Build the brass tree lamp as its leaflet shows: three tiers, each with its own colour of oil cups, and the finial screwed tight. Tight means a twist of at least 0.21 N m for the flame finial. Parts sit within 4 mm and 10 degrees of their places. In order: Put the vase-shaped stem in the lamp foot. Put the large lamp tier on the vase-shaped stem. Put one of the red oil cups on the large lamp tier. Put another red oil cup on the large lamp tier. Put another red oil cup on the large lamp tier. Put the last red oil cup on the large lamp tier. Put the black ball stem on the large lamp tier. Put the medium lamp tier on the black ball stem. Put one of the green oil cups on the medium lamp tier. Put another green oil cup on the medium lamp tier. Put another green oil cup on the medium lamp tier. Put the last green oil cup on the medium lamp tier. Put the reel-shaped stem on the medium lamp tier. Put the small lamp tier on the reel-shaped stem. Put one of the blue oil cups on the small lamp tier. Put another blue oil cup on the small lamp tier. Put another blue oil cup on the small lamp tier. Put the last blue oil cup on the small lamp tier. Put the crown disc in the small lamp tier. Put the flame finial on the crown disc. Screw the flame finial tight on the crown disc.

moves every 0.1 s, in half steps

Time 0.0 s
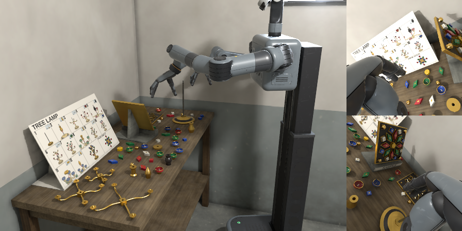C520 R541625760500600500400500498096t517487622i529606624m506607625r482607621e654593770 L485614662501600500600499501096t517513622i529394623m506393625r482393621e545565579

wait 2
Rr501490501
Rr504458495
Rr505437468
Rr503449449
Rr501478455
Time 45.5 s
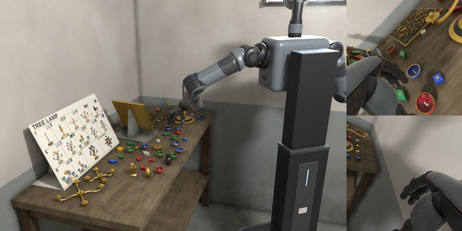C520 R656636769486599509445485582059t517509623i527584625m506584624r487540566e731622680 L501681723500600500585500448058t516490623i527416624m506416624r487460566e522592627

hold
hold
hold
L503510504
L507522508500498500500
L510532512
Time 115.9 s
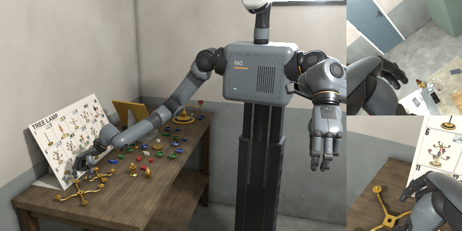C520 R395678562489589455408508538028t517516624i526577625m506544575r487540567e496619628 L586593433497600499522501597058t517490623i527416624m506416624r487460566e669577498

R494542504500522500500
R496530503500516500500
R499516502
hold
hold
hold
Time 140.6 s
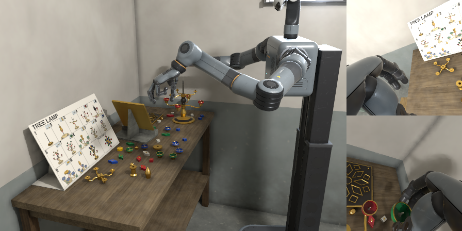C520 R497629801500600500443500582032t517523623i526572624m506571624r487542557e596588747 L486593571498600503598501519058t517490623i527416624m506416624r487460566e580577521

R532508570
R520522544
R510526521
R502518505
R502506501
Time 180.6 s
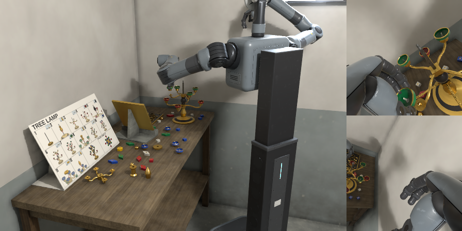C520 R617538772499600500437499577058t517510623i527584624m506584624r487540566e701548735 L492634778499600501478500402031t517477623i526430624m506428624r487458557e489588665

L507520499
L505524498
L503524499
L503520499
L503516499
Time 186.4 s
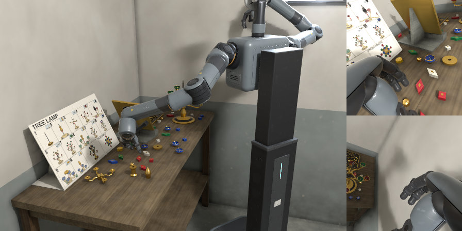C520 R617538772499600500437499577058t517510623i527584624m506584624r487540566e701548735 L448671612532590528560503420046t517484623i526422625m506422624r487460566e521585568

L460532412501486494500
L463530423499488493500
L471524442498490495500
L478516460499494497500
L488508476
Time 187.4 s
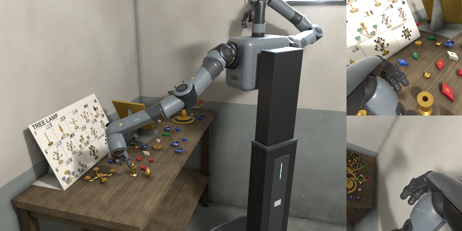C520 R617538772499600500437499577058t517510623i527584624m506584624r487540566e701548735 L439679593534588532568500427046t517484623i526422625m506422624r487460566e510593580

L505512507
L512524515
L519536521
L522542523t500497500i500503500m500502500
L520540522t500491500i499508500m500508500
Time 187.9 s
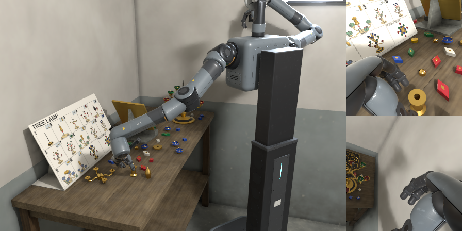C520 R617538772499600500437499577058t517510623i527584624m506584624r487540566e701548735 L443686597534588532568500427045t517483623i526423625m506422624r487460566e512597581

L515534519t500488500i499512500m500511500
L511524514t500489500i499512500m500511500
L509516509t500491500i499507500m500511500
L504508505t501493498i500503499m500503499r500500499
Lt502483494i499508497m500506497r500500497
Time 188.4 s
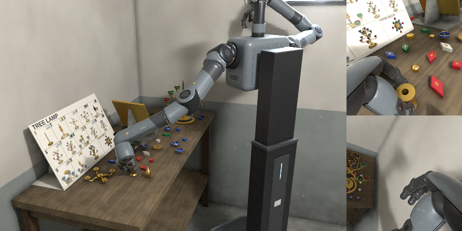C520 R617538772499600500437499577058t517510623i527584624m506584624r487540566e701548735 L445692601534588532568500427017t517470623i525436625m506437624r487460566e514600582

Lt503474489i499513495m500509495
Lt502482493i499511496m500507496r500500497
Lt502482494i499513496m500510497r500500497
Lr500500497
Lr500500497
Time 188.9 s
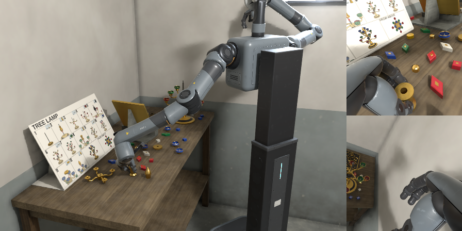C520 R617538772499600500437499577058t517510623i527584624m506584624r487540566e701548735 L445692601534588532568500427014t517467622i525437624m506437623r487460561e514600582

Lt503481493m500509496r500500497
hold
hold
Lt503480493r500499498
L500496500
L500480500
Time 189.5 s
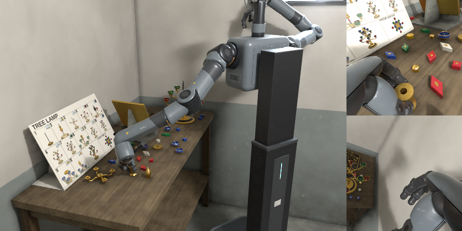C520 R617538772499600500437499577058t517510623i527584624m506584624r487540566e701548735 L445691601534588532568500427014t516468622i525437624m506438623r487459557e514600582

L500458504r500498499e516468463
L506440523
L517434547500502500500t504479492i499513496m500510496
L527440570t504475490i499515495m500511495
L533450589t504472488i499516494m500513494
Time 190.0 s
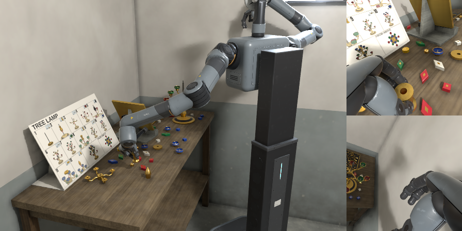C520 R617538771499600500437499577058t517510623i527584624m506584624r487540566e701548735 L450676612534588531568500427013t516467622i525437624m506438623r486457556e521589570

L535460599t505471487i499517493e515456474
L534464601m500514493e502456483
L534464601i499517494e492456489
L537466600e482454495
L538466598502500501500e472450502
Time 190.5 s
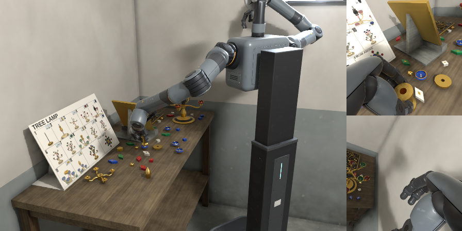C520 R617538772499600500437499577058t517510623i527584624m506584624r487540566e701548735 L459666639535588531568499427013t516467622i525438624m506438623r486457556e521576565

L535464599e461444509
L535464599e445436524
L534466596e441432533
L530474578e448444536
L522478558e457452536
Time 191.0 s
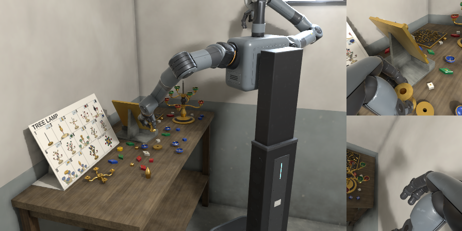C520 R617538772499600500437499577058t517510623i527584624m506584624r487540566e701548735 L467658663534589531568500427013t516467622i525438624m506438623r486457556e507559572

Re502500501 L520482548e460456538
L521480551503500499500e498520499
L528474568e537594467
L530466587502498501500e536618478
L532462595e512598506
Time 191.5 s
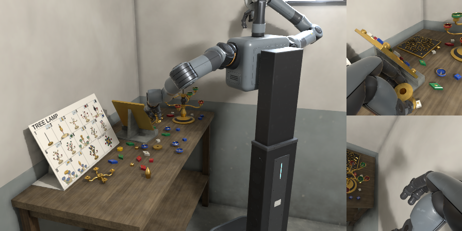C520 R617538771499600500437499577058t517510623i527584624m506584624r487540566e701548735 L475651681535588532568500427013t516467622i525438624m506438623r486457556e507569572

L531462597e494578524
L531464597e484568537
L533464598e477566549
L534464596502498501500e473560558
L535464594
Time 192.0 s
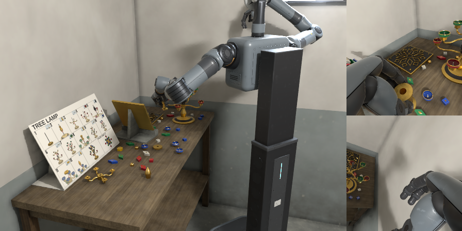C520 R617538772499600500437499577058t517510623i527584624m506584624r487540566e701548735 L484641708535588532568500427013t516467622i525438624m506438623r486457556e502589584

L533464593
L531464597
L533464598
L533462598
L534462596
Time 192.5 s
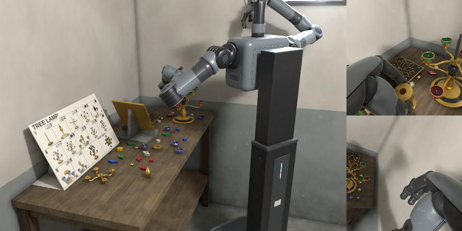C520 R617538772499600500437499577058t517510623i527584624m506584624r487540566e701548735 L494632735535588531568500426013t516467622i525438624m506438623r486457556e494600607

L534464596
L534464596502498501500
L534462596
L534464596
L534464596501500498500
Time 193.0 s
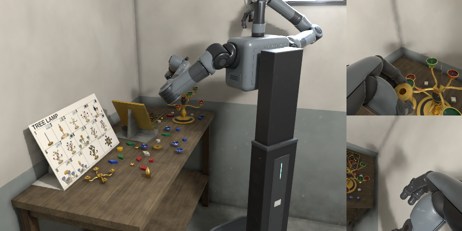C520 R617538772499600500437499577058t517510623i527584624m506584624r487540566e701548735 L503622761534589532568500427013t516467622i525438624m506438623r486457556e492605637

L534464596
L534464596
L530468585
L525474574
L517490554
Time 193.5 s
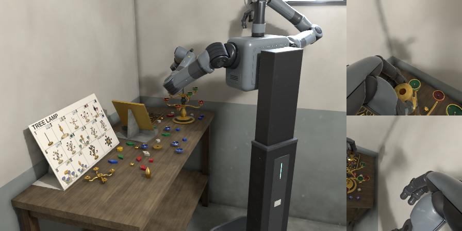C520 R617538772499600500437499577058t517510623i527584624m506584624r487540566e701548735 L512614785535588531568500426013t516467622i525438624m506438623r486457556e497601663

L512502533
L503506515
hold
hold
hold
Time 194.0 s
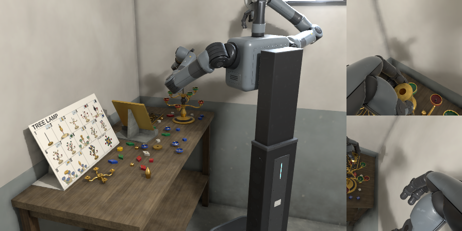C520 R617538772499600500437499577058t517510623i527584624m506584624r487540566e701548735 L513615788534588532568500426013t516467622i525438624m506438623r486457556e499601668

hold
L503502499498500504500
L507506499495500506500
L509508500492500507500
L507506499493500505500
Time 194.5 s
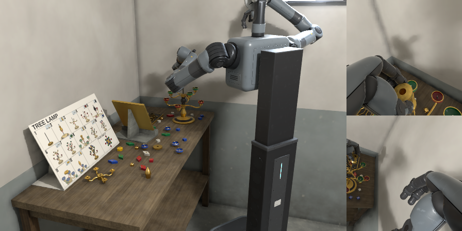C520 R617538772499600500437499577058t517510623i527584624m506584624r487540566e701548735 L514617788531591528568500426013t516467622i525438624m506438623r486457556e499600669

L503506499
L501510498499500502500
L501510498
L500508500t506472488i499517493
L500508500e496498498
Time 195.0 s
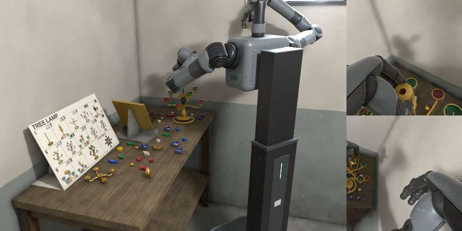C520 R617538772499600500437499577058t517510623i527584624m506584624r487540566e701548735 L514619788530592527568500426013t517467622i525438624m506438623r486457556e500601669

L500508500
L500506500
L501506498
hold
hold
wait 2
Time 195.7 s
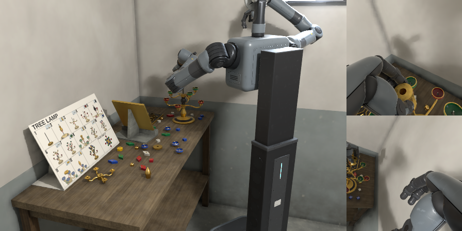C520 R617538772499600500437499577058t517510623i527584624m506584624r487540566e701548735 L514621788530592527568500426013t517467622i525438624m506438623r486457556e500601669

hold
L500498500
hold
L500498500
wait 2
L500518500
L500540500
L499562497
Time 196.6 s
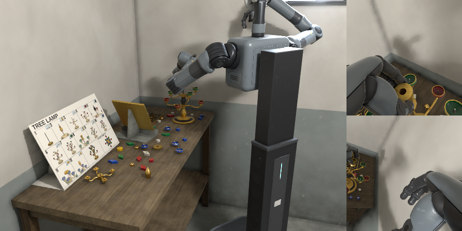C520 R617538772499600500437499577058t517510623i527584624m506584624r487540566e701548735 L514626788530592527568500426013t517467622i525438624m506438623r486457556e500602668

L501576498
L501570498
L501556498
L501536498
L501522498
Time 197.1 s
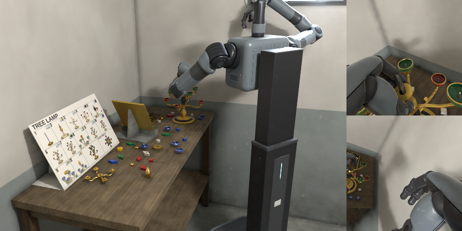C520 R617538772499600500437499577058t517510623i527584624m506584624r487540566e701548735 L514641788530592527568500426013t517467622i525438624m506438623r486457556e504607666

L501512498
hold
Lt504472488
hold
Lt503478492i499513495m500510495
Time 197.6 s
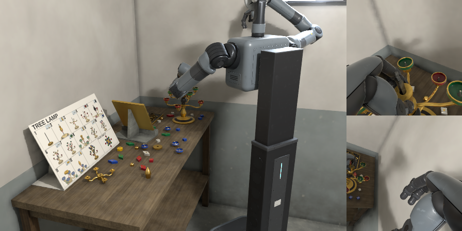C520 R617538772499600500437499577058t517510623i527584624m506584624r487540566e701548735 L514642788529592528568500427013t517467622i525438624m506438623r486457556e504608666

Lt501492498i500504499m500504499e496494500
L501498498t500501500i500499500m500499500
Lt500501500i500499500m500499500
Lt500502500i500499500m500498500
Lt500502500i500499500m500498500
Lt500507500i500495500m500494500r500501502
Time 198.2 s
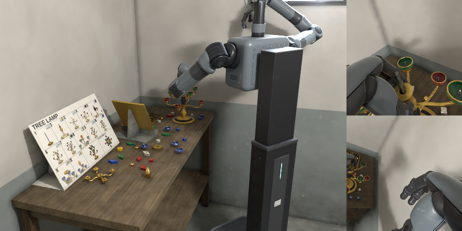C520 R617538772499600500437499577058t517510623i527584624m506584624r487540566e701549735 L514642788530592527568500427019t517470623i525435624m506435623r486457556e504607666

Lt500512501i501487500m500486501r500501505
Lt500512501i501487500m500486501r500501505
Lt500509501i501492500m500493501r500501505
Li500498500r500501505
L498496499r500501505
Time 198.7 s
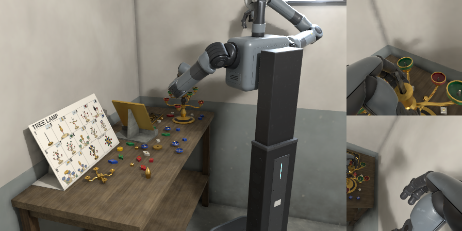C520 R617538772499600500437499577058t517510623i527584624m506584624r487540566e701549735 L514642788530591527568500427046t517484624i526422624m506422625r487459563e504607666

L494480495
L487460486
L478440477500502500500
L467428467500506500500
L450432452498512499500
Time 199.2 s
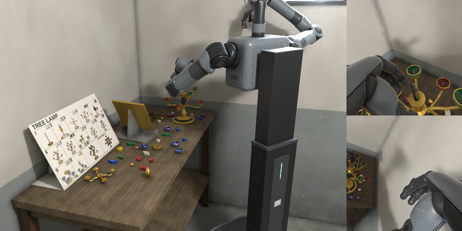C520 R617538772499600500437499577058t517510623i527584624m506584624r487540566e701549735 L510630783530591527567500425046t517485624i526422625m506422625r487459566e498604662

L435446438498516499500e449468442
L426458430500518500500e449466429
L423466427500520500500
L422470424498520499500
L422472424498518499500
